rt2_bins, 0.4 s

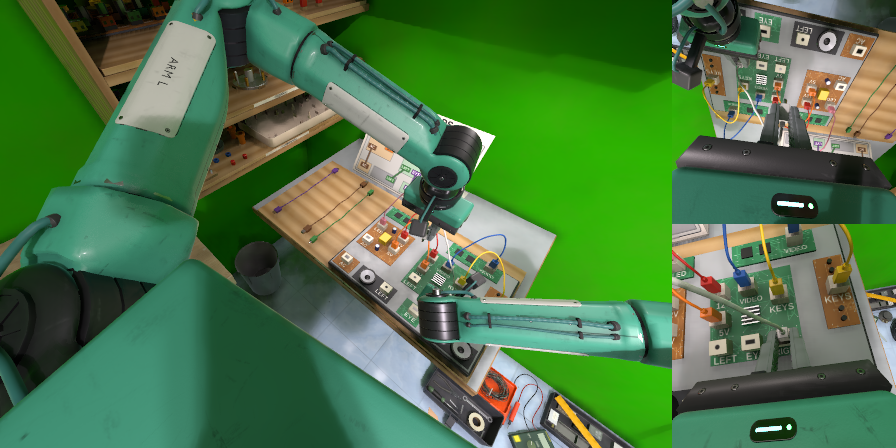R 513 -47 72, 66 -13 -74, -19 -98 0, 15. L 519 66 267, 17 -3 -99, 19 98 0, 13. Base. Head 32 50. Camera 122 42 708, 54 34 -77, 53 -85 0

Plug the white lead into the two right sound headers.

0 124 129 133 128 128 128 186 128 128 128 128 128 128 255 128 128 128 128 128
